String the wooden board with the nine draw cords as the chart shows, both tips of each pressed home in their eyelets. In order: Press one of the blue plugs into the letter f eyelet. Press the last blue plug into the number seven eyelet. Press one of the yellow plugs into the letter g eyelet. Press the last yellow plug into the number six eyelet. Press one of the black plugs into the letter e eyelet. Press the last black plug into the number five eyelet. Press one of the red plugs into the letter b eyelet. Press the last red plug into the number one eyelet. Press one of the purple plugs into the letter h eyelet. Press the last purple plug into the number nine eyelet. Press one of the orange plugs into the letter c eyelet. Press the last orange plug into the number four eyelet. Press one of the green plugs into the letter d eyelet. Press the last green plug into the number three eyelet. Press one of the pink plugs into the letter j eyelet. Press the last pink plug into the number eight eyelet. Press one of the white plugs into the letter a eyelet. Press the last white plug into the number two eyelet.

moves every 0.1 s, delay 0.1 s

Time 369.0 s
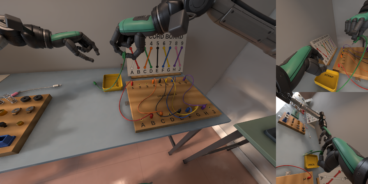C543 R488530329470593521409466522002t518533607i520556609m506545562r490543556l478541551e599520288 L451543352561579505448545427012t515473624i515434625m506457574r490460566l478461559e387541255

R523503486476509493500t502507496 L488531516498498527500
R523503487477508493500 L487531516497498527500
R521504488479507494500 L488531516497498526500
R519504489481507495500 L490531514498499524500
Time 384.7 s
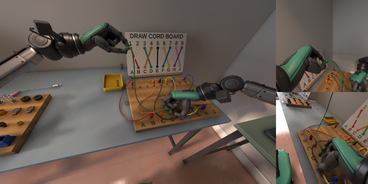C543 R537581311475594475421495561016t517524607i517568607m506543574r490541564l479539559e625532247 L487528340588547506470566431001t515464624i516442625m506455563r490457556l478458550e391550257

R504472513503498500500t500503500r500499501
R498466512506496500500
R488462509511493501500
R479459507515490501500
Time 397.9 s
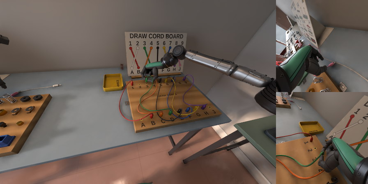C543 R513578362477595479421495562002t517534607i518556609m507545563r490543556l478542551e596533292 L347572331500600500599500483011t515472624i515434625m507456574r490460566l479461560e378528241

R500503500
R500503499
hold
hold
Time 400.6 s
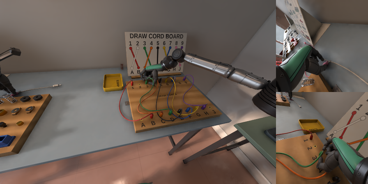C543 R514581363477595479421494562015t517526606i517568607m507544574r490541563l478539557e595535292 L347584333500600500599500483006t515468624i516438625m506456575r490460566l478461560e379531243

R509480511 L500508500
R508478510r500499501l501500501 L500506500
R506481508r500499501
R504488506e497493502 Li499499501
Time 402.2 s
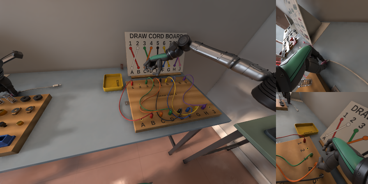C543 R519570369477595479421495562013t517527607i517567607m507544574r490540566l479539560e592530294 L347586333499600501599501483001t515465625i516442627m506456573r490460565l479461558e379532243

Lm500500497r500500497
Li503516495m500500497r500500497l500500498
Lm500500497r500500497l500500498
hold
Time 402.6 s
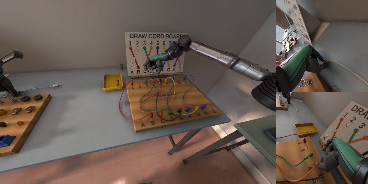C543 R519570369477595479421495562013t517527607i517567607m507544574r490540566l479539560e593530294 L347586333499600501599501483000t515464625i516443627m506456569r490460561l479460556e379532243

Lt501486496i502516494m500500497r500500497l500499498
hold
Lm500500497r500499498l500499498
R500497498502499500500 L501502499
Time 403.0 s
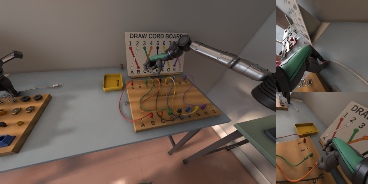C543 R519570369477595479421495562013t517527607i517567607m507544574r490540566l479539560e593530294 L347586333499600501599501483000t515465625i516443627m506456566r490460558l478459553e379532243

R502492495504497500500 L501498499m500500497r500499498l500499498
R506483489507495501500 L500492500500501500500
R509474483512492501500 L499483501501503501500
R512466478516489501500 L497476503501506503500m500499499r499498499
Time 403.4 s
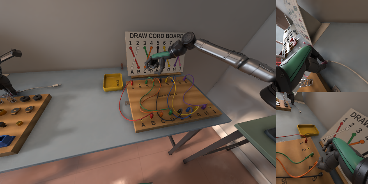C543 R521565365477596486418489556013t517527607i517567607m507544574r490540566l479539560e596530291 L347584333499600500598501482000t515465625i516444626m506456563r490459556l478458551e379532242

R513461474518487501500 L494473506502511506500
R514458472519486501500 L492472508504516509500
R515458472519486501500e523493473 L492470509505519511500e493492483
R515458471519486501500 L493466507507521512500e492492478
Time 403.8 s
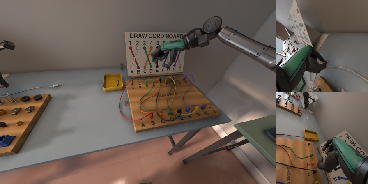C543 R526548355476597509410475535013t517527607i517567607m507544574r490540566l479539560e607528281 L344572336490599505592511464001t514465625i516444626m506455563r490457556l478458551e377530239

R516458471519486502500 L496463503508521511500
R516458472519485502500 L499460499510521510500
R516459472519485501500 L500459497510522510500
R514461474518487501500 L500458497510522510500
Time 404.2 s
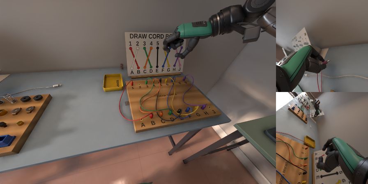C543 R533530344470590532406467506013t517527607i517567607m507544574r490540566l479539560e616526270 L342556338478595523573531439001t514465625i516444626m506455562r490457556l478458551e374527229

R513465477516488501500 L500457497511521509500
R511472482513490501500 L500460497511520509500
R508481487509493501500 L500464497509519508500
R504489493505496500500 L499470498507515506500
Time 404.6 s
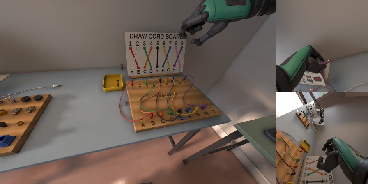C543 R538516336463580547407467484013t517527607i517567607m507544574r490540566l479539560e620526263 L342538338475586544546550427001t514465625i516444626m506455562r490457556l478458551e372528217

L499479499506510504500
R500499500500499500500 L499489500503506502500
L499496500501503501500
R500499500
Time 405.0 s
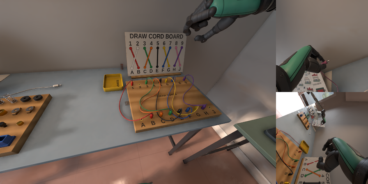C543 R539514334462579548408467480013t517527607i517567607m507544574r490540566l479539560e620526261 L342530338478582552532557425001t514465625i516444626m506455562r490457556l478458551e372528214

hold
hold
hold
hold
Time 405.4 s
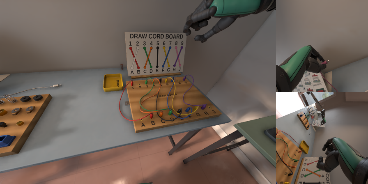C543 R538514334462579548408467480013t517527607i517567607m507544574r490540566l479539560e620526262 L342530338478582553532557425001t514465625i516444626m506455562r490457556l478458551e372528214

hold
hold
hold
hold
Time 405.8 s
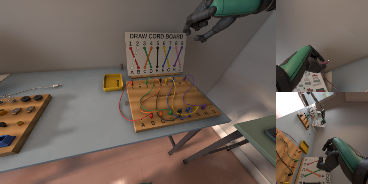C543 R538514334462579548408467480013t517527607i517567607m507544574r490540566l479539560e620526262 L342530338478582553532557425001t514465625i516444626m506455562r490457556l478458551e372528214

L501500500
L507500503501501500500
L514500506
L526499511501503501500
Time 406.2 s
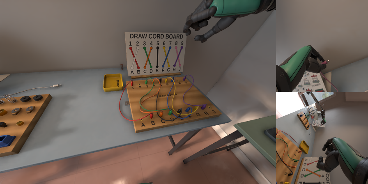C543 R538514334462579548408467480013t517527607i517567607m507544574r490540566l479539560e620526262 L344530339478582553531558425001t514465625i516444626m506455562r490457556l478458551e372528214

L536499516502504501500
L544500519502505501500e500495512
L548501521502505500500
L549499522503505500500
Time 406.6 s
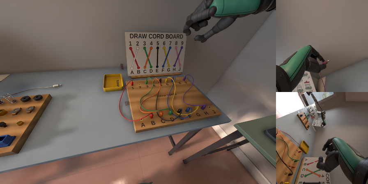C543 R538514334462579548408467480013t517527607i517567607m507544574r490540566l479539560e620526262 L360530346480580557526560424001t514465625i516444626m506455562r490457556l478458551e372527217

L549501522503505501500
L549500522503506501500
L548499522502506501500
L546499523501506500500
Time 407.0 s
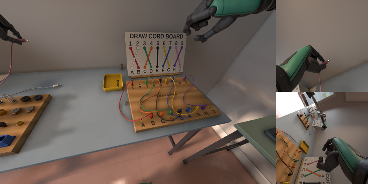C543 R538514334462579548408467480013t517527607i517567607m507544574r490540566l479539560e620526262 L381530357484577561519563425001t514465625i516444626m506455562r490457556l478458551e373526226

L545499525501506500500e510494530
L544500527501506500500e512493531
L543499528501506500500
L543500528501506500500
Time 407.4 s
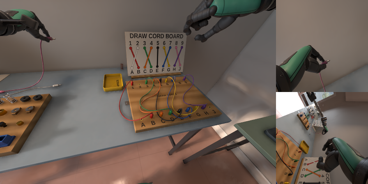C543 R539514334462579548408467480013t517527607i517567607m507544574r490540566l479539560e620526262 L401530368490577563513564424001t514465625i516444626m506455562r490457556l478458551e378524239

L543499527500506500500
L543499524500506500500
L545499520500506500500e520496527
L547500515500505500500e520494524
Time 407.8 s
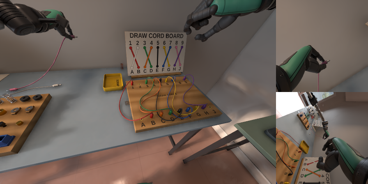C543 R539513334462579548408467480013t517527607i517567607m507544574r490540566l479539560e620526262 L420530379496577564506564423001t514465625i516444626m506455562r490457556l478458551e385523253

L549499509499505500500e520495522
L551499504498504500500e520496520
L552498502498504500500e521495519
L552499501498505500500e521495517
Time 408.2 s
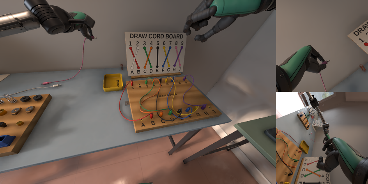C543 R538514334462579548408467480013t517527607i517567607m507544574r490540566l479539560e620526262 L442530383500578562500562422001t514465625i516444626m506455562r490457556l478458551e394521263

L552499501498505500500e524494518
L552499501499504500500
L552500500498504500500
L549500498498505501500
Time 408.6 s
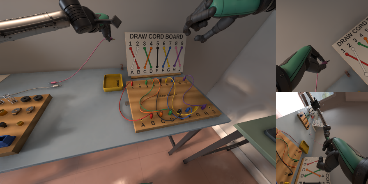C543 R538514334462579548408467480013t517527607i517567607m507544574r490540566l479539560e620526262 L465530384504580560495560420001t514465625i516444626m506455562r490457556l478458551e405519271

L542501493497506501500e520494510
L529505483496510501500
L515508473495513503500
L500512464493516504500
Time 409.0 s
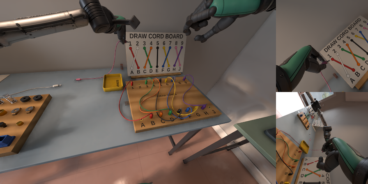C543 R538514334462579548408467480013t517527607i517567607m507544574r490540566l479539560e620526262 L481532379509583554484555418001t514465625i516444626m506455562r490457556l478458551e412518275

L490514456491518504500
L486516452491519504500e463500473
L485516452491519504500
L485516452490519505500
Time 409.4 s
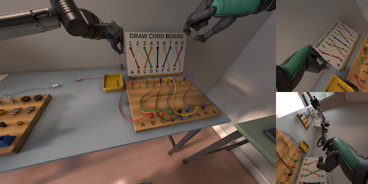C543 R539514334462579548408467480013t517527607i517567607m507544574r490540566l479539560e620526262 L478538360516590541460544420001t514465625i516444626m506455563r490457556l478458551e399518266

L485516452490520505500
L484517455491521505500
L481519460492521505500
L476521467493522506500
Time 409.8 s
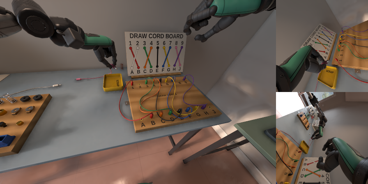C543 R538514334462579548408467480013t517527607i517567607m507544574r490540566l479539560e620526262 L472545339519595524435531431001t514465625i516444626m506455562r490457556l478458551e387521255

L471523475495523506500
L468525483497524506500
L465527487497525507500e494512491
L463528488498525507500
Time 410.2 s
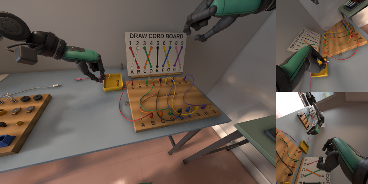C543 R539514334462579548408467480013t517527607i517567607m507544574r490540566l479539560e620526262 L460556329516598513413520456001t514465625i516444626m506455563r490457556l478458551e382529248

L464527489498525506500
L464528489498525507500
L464527489498525507500
L463528488498524507500
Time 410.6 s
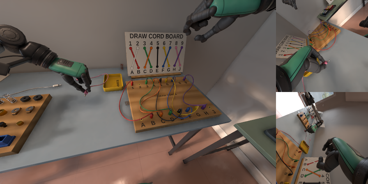C543 R538514334462579548408467480013t517527607i517567607m507544574r490540566l479539560e620526262 L444568324510599506401511491001t514465625i516444626m506455563r490457556l478458551e381533247

L464527488498524507500e503503505
L469526490498522506500
L475524492499518505500
L483522494499512504500
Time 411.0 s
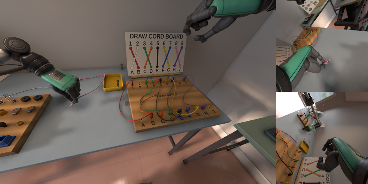C543 R538514334462579548408467480013t517527607i517567607m507544574r490540566l479539560e620526262 L430579319503600501403503524001t514465625i516444626m506455563r490457556l478458551e382536249

L490517496499506503500
L495512498
L498507500500501501500
L500503500
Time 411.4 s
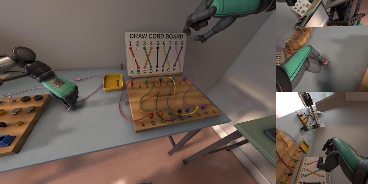C543 R538514334462579548408467480013t517527607i517567607m507544574r490540566l479539560e620526262 L426586317500600500405500532001t514465625i516444626m506455563r490457556l478458551e383538249

hold
hold
R494500499 Lt502489496i502511496
R486500497 Lt501496499i501504499
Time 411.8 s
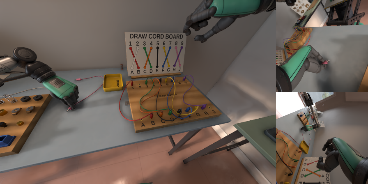C543 R538514334462579548408467480013t517527607i517567607m507544574r490540566l479539560e620526262 L426586318500600500405500532001t514465625i516444626m506455563r490457556l478458551e383538250

R475500494 Lt500501500i500499500
R466499492 Lt500501500i500499500
R458499491 Lt500501500i500498500
R453499490e489491520 Lt500502500i499498500
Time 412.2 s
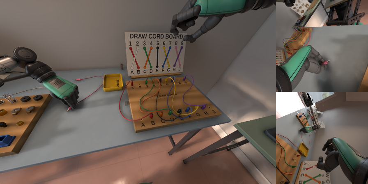C543 R526514332462579548408467480013t517527607i517567607m507544574r490540566l479539560e618525265 L426586317500600500405500532004t514467625i516442627m506455563r490457556l478458551e383538250

R451500489e487489520 L500497500t500505499i499494499m500500502r500501501l500501501
R451499488 L500491500t501508499i499489499r500501502
R451499489 L499484500500499500500t500505499i499492499m500501507r500502506l501502505
R452499489 L499479502500497500500t500501500i499497500m500503506r500501504l501501503
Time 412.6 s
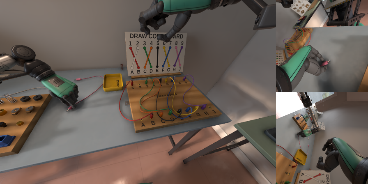C543 R505514327462579548408468480013t517527607i517567607m507544574r490540566l479539560e612521275 L426584317500600500405500532013t515473624i515434625m506455565r490458557l478459552e383538249

R457499490 L497478507500492499500t500498500i500501500m500501506l501502503
R463499491e481487516 L495481512500486499500m500500505r500500502l501501503e499491499
R472500493 L492485517500479500500l501501503e498491497
R482499495 L490488521500474500500r500500502e498494498
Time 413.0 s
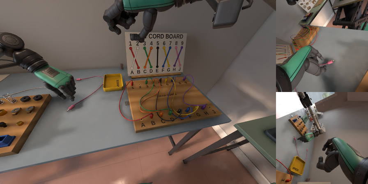C543 R487514323462579547408468480013t517527607i517567607m507544574r490540566l479539560e603516284 L424575321500600500401500517012t515472624i515433625m506457572r490459562l479461557e383535249

R492500498 L490490523500472500500r500500502l500500502e498496498
L490490524500472500500m500500501r500500502e498496497
L490490524501472500500r500500502e498495497
L490490524501471500500r500500502l500499501e498495497
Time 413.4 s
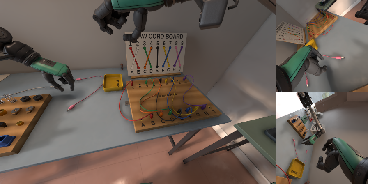C543 R484514322462579548408467480013t517527607i517567607m507544574r490540566l479539560e600514286 L420571332500600499403500475012t515472624i515434625m506457574r490459565l479462559e382532248

R500499499 L489491524501471500500e499495499
L489492524501472500500e500495500
L490493525501472500500e501494501
L490495524500471500500e501494501
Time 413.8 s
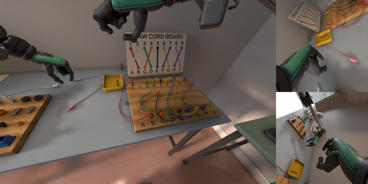C543 R484514322462579548408467480013t517527607i517567607m507544574r490540566l479539560e600514286 L415568342500600500422500437012t515472624i515434625m506457574r490459566l478461560e382530248

L490497524501471500500e502494504
L490499524501471500500
L490499524501472500500
L490500524500472500500
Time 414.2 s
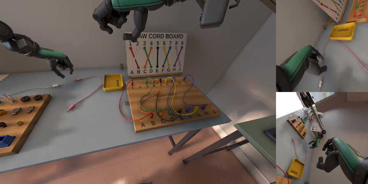C543 R484514322462579548408467480013t517527607i517567607m507544574r490540566l479539560e600514286 L410567353501600500456500410012t515472624i515434625m506457574r490459566l478461560e383528250

L490500525500471501500
L491500525500471501500
L491502523501473501500e513491515
L491503521501475501500
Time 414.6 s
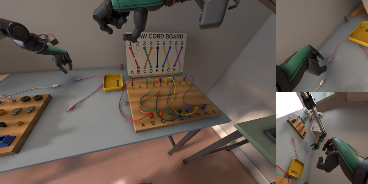C543 R484514322462579548408467480013t517527607i517567607m507544574r490540566l479539560e600514286 L406567364501600499497499400012t515472624i515434625m506457574r490459566l478461560e387525256

L493506517500479501500
L495509513500485500500
L498511507500492500500
L499509502
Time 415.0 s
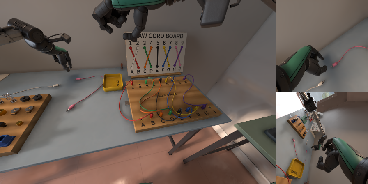C543 R484514322462579548408467480013t517527607i517567607m507544574r490540566l479539560e600514286 L403570370501600500524500403012t515472624i515434625m506457574r490459566l478461560e393523262

L500505500
hold
hold
hold
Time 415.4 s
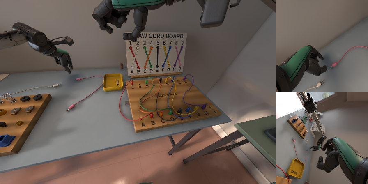C543 R484514322462579548408467480013t517527607i517567607m507544574r490540566l479539560e600514286 L403572371501600500525500403012t515472624i515434625m506457574r490459566l478461560e394524263

L502507499500499501500
L506515498
L509523498500499500500
L510526499500498499500
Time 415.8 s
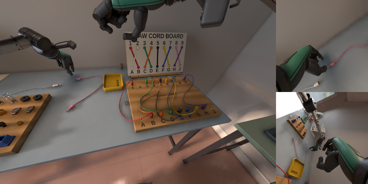C543 R484514322462579548408467480013t517527607i517567607m507544574r490540566l479539560e600514286 L405576370500600500526500403012t515472624i515434625m506457574r490459566l478461560e394525263

L508524499
L504518499e501503501
L501512499
L500507499
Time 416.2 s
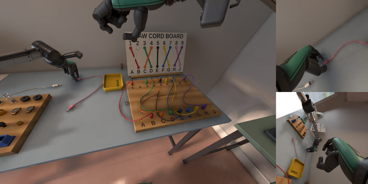C543 R484514322462579548408467480013t517527607i517567607m507544574r490540566l479539560e600514286 L407586370500600500528500404012t515472624i515434625m506457574r490459566l478461560e394529263

hold
L500502500
Lt500498500i500503500
Lt500495500i500505500
hold
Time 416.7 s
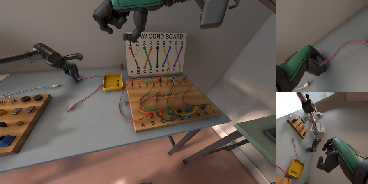C543 R484514322462579548408467480013t517527607i517567607m507544574r490540566l479539560e600514286 L407587370501600500528500404011t515472624i515434626m506457574r490459566l478461560e394529264

Lt500495500i500506500
Lt500496500i501506500
L500502499t500496500i501507500
Lt500496500i501508499
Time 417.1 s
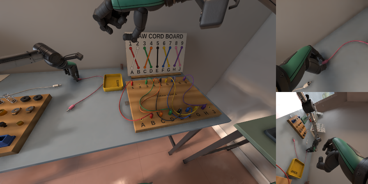C543 R484514322462579548408467480013t517527607i517567607m507544574r490540566l479539560e600514286 L407587370501600501528500404003t515466624i515439626m506457574r490459566l478461560e394529264

Lt500499500i500504499
Lt500495498i501507497m500500499r500500499l500500499
Lt501491497i502511496m500500497r500500497l500500497
Lt501488496i502513496l501500497
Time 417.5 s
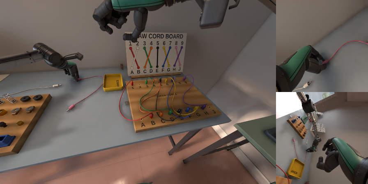C543 R484514322462579548408467480013t517527607i517567607m507544574r490540566l479539560e600514286 L407587370501600500528500404001t515465624i516442626m506457574r490459566l478461559e394529264

Li502512496m500500497r500500497
Lm500500497r500500497l501499498
Lt502488496m500500497l501499498
Lm500500497r500500497l500500498
L500501499m500500497l500500498
